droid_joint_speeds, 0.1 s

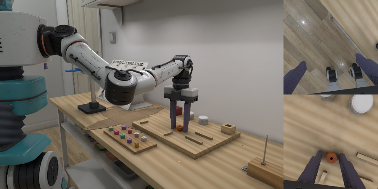R joints -56 37 77 97 64 -101 -2, 48 -666 36, -1 0 -100, -69 -73 0, 45. L joints 88 17 -63 79 83 -115 59, 508 92 247, 0 0 -100, 0 -100 0, 128. Torso joints 316. Base. Camera -729 -469 359, 97 -5 -23, -6 -100 -1

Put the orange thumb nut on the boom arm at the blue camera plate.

[0.00, 0.00, 0.00, 0.00, 0.00, 0.00, 0.00, 0.93, 0.00, 0.00, 0.00, 0.00, 0.00, 0.00, 0.00, 0.00, 0.000, 0.000, 0.000, 0.00]
